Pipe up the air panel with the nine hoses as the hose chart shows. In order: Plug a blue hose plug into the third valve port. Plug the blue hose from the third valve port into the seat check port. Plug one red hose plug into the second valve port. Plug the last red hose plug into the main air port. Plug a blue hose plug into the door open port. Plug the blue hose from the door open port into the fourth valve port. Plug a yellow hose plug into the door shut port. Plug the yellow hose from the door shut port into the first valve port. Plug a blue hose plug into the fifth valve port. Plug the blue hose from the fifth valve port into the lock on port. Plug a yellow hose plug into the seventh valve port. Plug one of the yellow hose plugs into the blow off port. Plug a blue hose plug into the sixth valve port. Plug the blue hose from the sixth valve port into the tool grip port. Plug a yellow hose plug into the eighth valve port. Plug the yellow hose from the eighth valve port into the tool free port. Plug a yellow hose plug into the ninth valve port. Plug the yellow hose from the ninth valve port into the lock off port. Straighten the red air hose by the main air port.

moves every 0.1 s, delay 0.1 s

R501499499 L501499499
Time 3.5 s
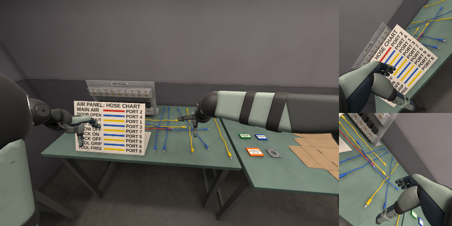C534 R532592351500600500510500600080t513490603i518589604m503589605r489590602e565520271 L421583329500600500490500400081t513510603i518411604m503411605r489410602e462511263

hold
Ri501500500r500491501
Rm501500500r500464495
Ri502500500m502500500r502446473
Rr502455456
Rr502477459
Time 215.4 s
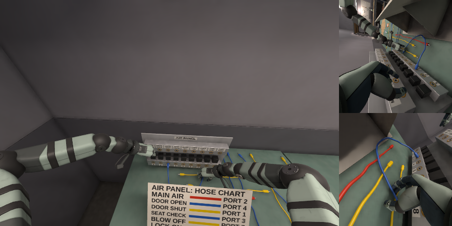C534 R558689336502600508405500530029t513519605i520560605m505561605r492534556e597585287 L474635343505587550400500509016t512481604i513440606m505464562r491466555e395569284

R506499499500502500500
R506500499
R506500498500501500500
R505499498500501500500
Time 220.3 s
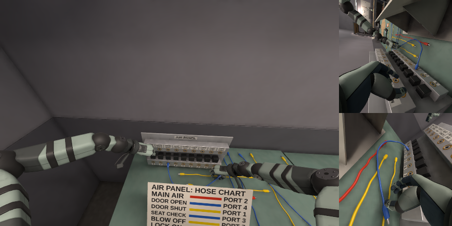C534 R574679335503600508410499544024t513521604i520558605m505559605r492534555e607577279 L474634343505586550400500509016t512481604i513440606m505464562r491466555e395568284

R506500499503506502500t500498500r500500501
R506500499503507502500
R505500499504507502500
R506500499504508502500
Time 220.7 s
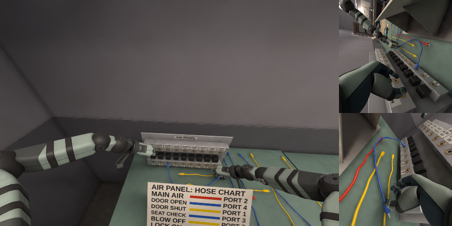C534 R576679335501599513415494553025t513520604i520558606m505558605r492534556e611578275 L474634343505587550400500509016t512481604i513440606m505464562r491466555e394568284

R506500500504508503500
R506500500504509503500r500500499
R505500500505509503500
R505501500505510503500
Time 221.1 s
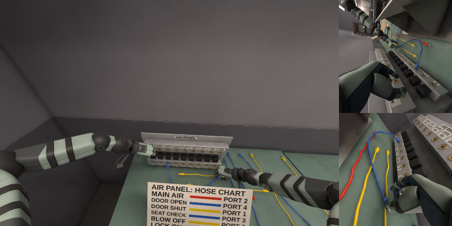C534 R579680336499598518422488561025t513520604i520558606m505558605r492534556e613580272 L474634343505587550400500509016t512481604i513440606m505464562r491466555e394568284

R504501501505510503500
R504501501506510503500
R504502501506510503500
R503502501505510503500
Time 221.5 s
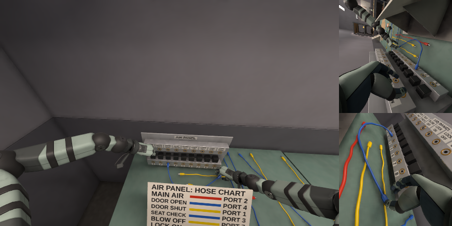C534 R581680337498597526432479571025t513520604i520558606m505558605r492534555e616583269 L474634343505587550400500509016t512481604i513440606m505464562r491466555e395568284

R501502502505510503500
R501503501505510502500
R500504501503506502500
R500504501502503501500
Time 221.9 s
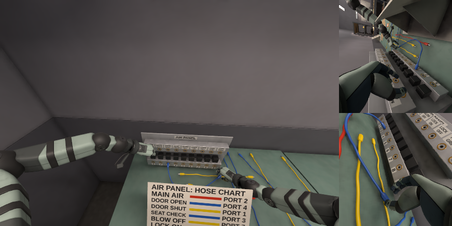C534 R581682338498594533444472578025t513520604i520558606m505558605r492534555e617588267 L474634343505586550400500509016t512481604i513440606m505464562r491466555e394568284

R499505500
R499505500501501500500
R500505500
R500505500
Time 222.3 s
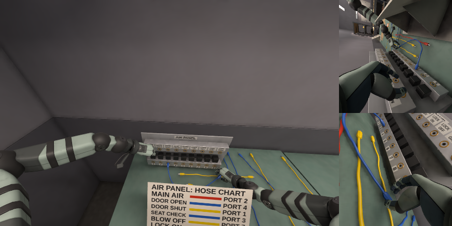C534 R581684339498594534446471579025t513520604i520558606m505558605r492534555e616590268 L474634343505587550400500509016t512481604i513440606m505464562r491466555e395568284

R499505499
R499505499
R500504500
hold
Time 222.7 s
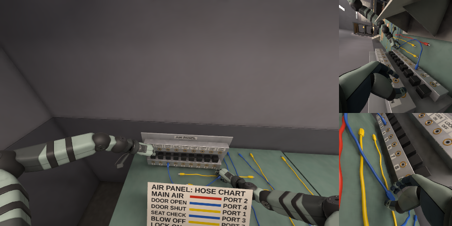C534 R581687339498594534446471579025t513520604i520558606m505558605r492534555e615592268 L474634343505586550400500509016t512481604i513440606m505464562r491466555e395568284

hold
hold
R500500498
R500501498
hold
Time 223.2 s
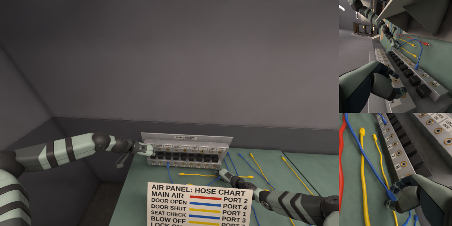C534 R581687339498594534446470579025t513521604i520558606m505558605r492534555e615592269 L474634343505586550400500509016t512481604i513440606m505464562r491466555e395568284

hold
Rt500500501i500497500m500499500
Rt500503501i500494500m500495500
hold
Rt500505500i500494500m500495500
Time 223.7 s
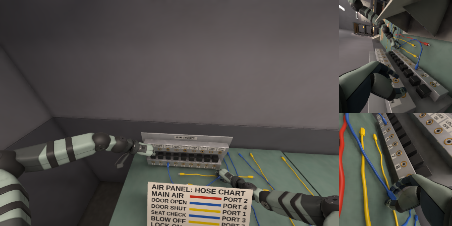C534 R581687339498594534446471579021t513522605i520554606m505556605r492534555e615592269 L474634343505586550400500509016t512481604i513440606m505464562r491466555e395568284

Rt500506500i500494500m500495500
Rt500505500i500494500m500495500
Rt500505500i500493499m500495500
Rt500502500i500496499m500499500
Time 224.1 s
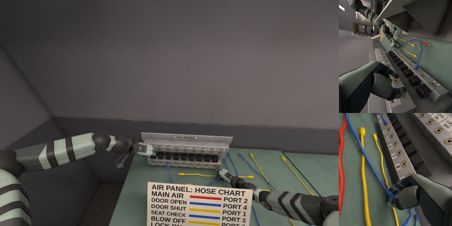C534 R581687339498594534446471579011t512526605i520550606m505551606r492534555e615593269 L474634343505587550400500509016t512481604i513440606m505464562r491466555e395568284

Rt501508498i499494498m500496499
Rt501513496i498492497m499494497r500500497
Rt502514496
hold
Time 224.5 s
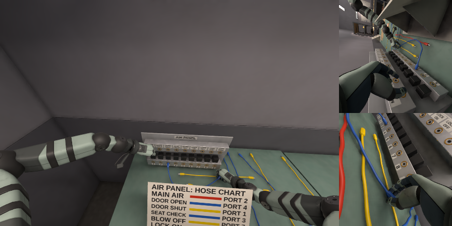C534 R581687339498594534446470579009t512527605i520548606m505550606r492534554e615593269 L474634343505586550400500509016t512481604i513440606m505464562r491466555e395568284

Rr500500498
Rr500500498
hold
Rr500500498
hold
Rr500501498
hold
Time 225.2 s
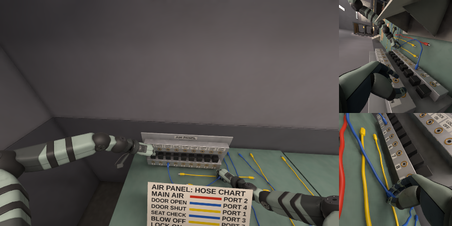C534 R581687339498594534446470579009t512527605i520548606m505550605r492534549e615593269 L474634343505586550400500509016t512481604i513440606m505464562r491466555e395568284

hold
R501500499499501500500r500501498
R500500499499502500500
R500499499499503500500
R500499499498504501500
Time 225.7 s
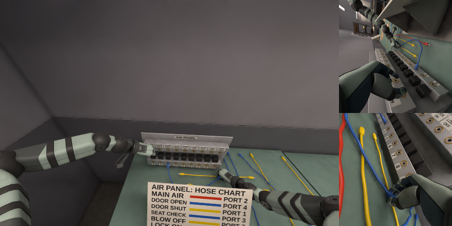C534 R581687338499594533448471580009t512527605i520548606m505550605r492536547e615592269 L474634343505586550400500509016t512481604i513440606m505464562r491466555e395568284

R500499500498505501500
R500499500497505501500
R500499500497505501500
R500499500497506501500
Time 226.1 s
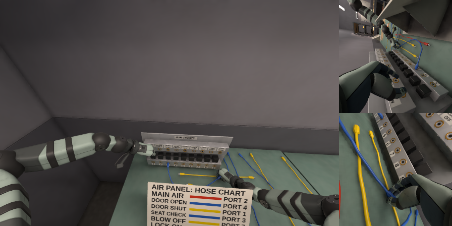C534 R581687339500596529454474585009t512527605i520548606m505550605r492536547e615591269 L474634343505586550400500509016t512481604i513440606m505464562r491466555e395568284

R499499499497506500500
R500498499497506500500
R500498500497506501500e501500499
R500498500497506501500
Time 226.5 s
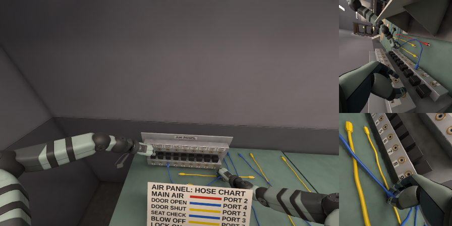C534 R581687339501597525461477589009t512527605i520548606m505550605r492536547e615590269 L474634343505586550400500509016t512481604i513440606m505464562r491466555e395568284

R500497499497506501500
R500496500497506501500
R499497500497506501500
R499498500497505501500
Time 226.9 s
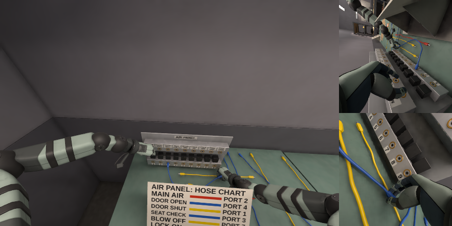C534 R581686339502598521470481593009t512527605i520548606m505550605r492536547e615589269 L474633343505586550400500509016t512481604i513440606m505464562r491466555e394568284

R500498500497506501500
R500497500497506501500
R499496500497506500500
R499496500497506500500
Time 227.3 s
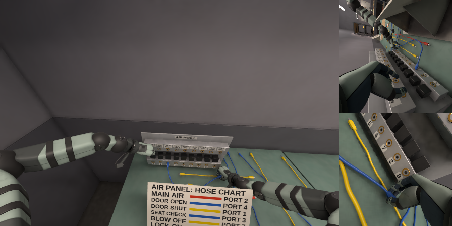C534 R581685339502599516478485596009t512527605i520548606m505550605r492536547e615588270 L474633343505586550400500509016t512481604i513440606m505464562r491466555e394568284

R500497500497506501500
R500497500497505501500
R500497500498505501500
R500496500498506501500
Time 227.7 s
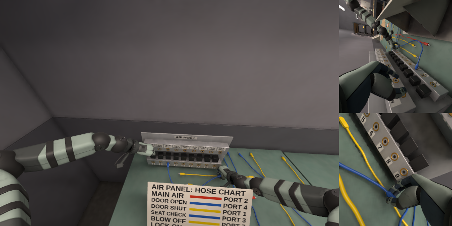C534 R581684339502599511487489599009t512527605i520548606m505550605r492536547e614586271 L474633343505587550400500509016t512481604i513440606m505464562r491466555e395568284

R500496500497506501500
R499496500497506501500
R499496501497506501500
R500496501497506501500
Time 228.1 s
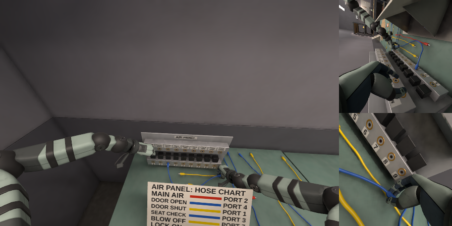C534 R581683339501600507496493600009t512527605i520548606m505549605r492536547e613585272 L474633343505586550400500509016t512481604i513440606m505464562r491466555e395568284

R500495501497506501500
R501495501497506500500
R501495502497506500500
R500495502497506501500
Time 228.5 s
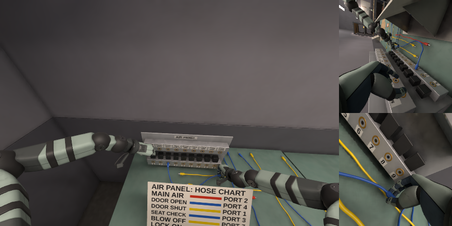C534 R581682339501600503503497600009t512527605i520548606m505549605r492536547e613584273 L474633343505586550400500509016t512481604i513440606m505464562r491466555e395568284

R500494503498503502500
R500494503499499502500
R500492504500496502500
R499490505501494502500
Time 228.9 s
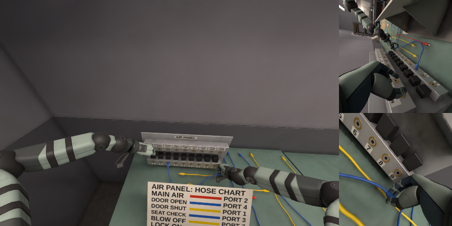C534 R581681339499600499505501600009t513526605i520548606m505548605r492536547e612583274 L474633343505586550400500509016t512481604i513440606m505464562r491466555e395568284

R498489507502494502500t501514496m500498499r500501500
R497487509502494502500
R496486512501493503500
R495484514501493503500
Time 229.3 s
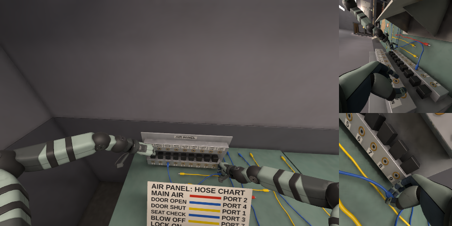C534 R580678340496600500497500600009t513525606i520547606m505545605r492536547e613582273 L474633344505586550400500509016t512481604i513440606m505464562r491466555e394568285

R493482517502493503500i499493498m500499498
R493481519503494502500
R494483518503496501500
hold
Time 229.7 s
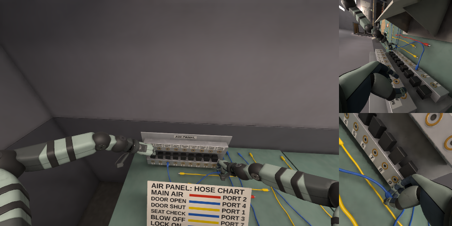C534 R579675342493600499488500599008t516521606i519545605m504540603r492536547e613580274 L474633344505586550400500509016t512481604i513440606m505464562r491466555e394568286

R496488517502499501500
hold
hold
hold
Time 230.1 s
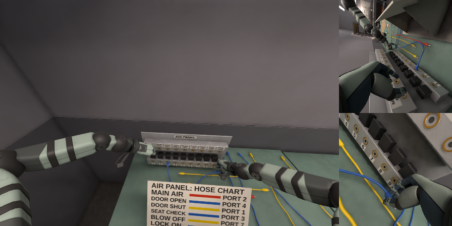C534 R579675343493600499488500599008t516521606i519544605m504539603r492536547e613580274 L474633344505586550400500509016t512481604i513440606m505464562r491466555e394568286

R493483520502496501500
R491478524502494502500
R489475528503493503500
R491484522500492502500e494496507
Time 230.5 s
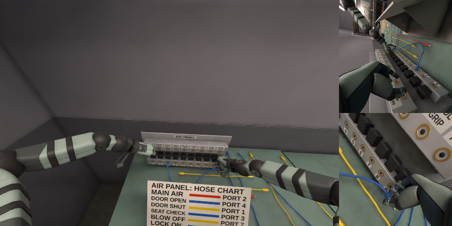C534 R577669347490600501484497599008t517520606i519544605m504536601r492536547e613578275 L474633344505586550400500509016t512481604i513440606m505464562r491466555e394568287

R487484521500492502500
R484479525502492502500
R481475529503491503500
R477473532503491503500
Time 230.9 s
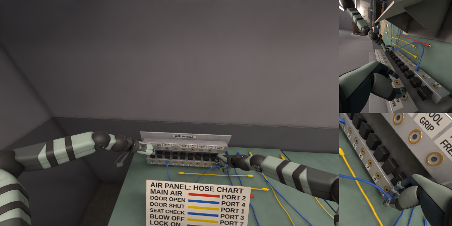C534 R575666349488599499475498597008t513519606i519540604m504540602r492536547e610577276 L473632345504586550400500509016t512481604i513440606m505464562r491466555e392568287

R496501504499500499500 B500500500
R496502503499501499500
hold
hold
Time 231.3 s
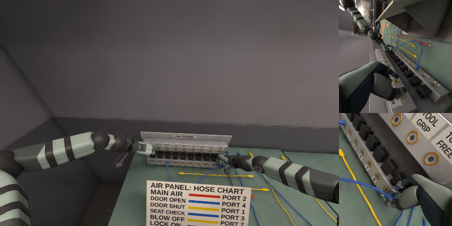C534 R578666348488599500476497597008t511522606i519542605m504543603r492536547e613577273 L473632344505586550400500509016t512481604i513440606m505464562r491466555e394568285

hold
hold
hold
hold
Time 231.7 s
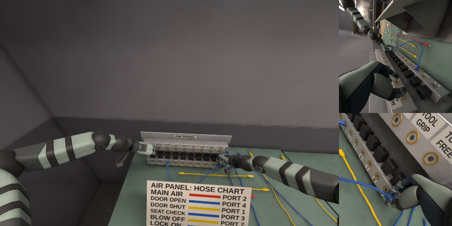C534 R577666348487599500476497597008t511522606i519542605m504544603r492536547e613577273 L474632344504586550400500509016t512481604i513440606m505464562r491466555e394568286

hold
hold
hold
hold
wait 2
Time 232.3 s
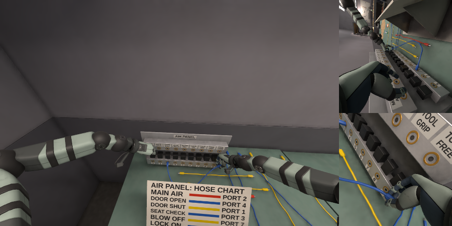C534 R578666348487599500475497597008t511522606i519542605m504544603r492536547e613576273 L474632344505586550400500509016t512481604i513440606m505464562r491466555e394568286

hold
hold
hold
hold
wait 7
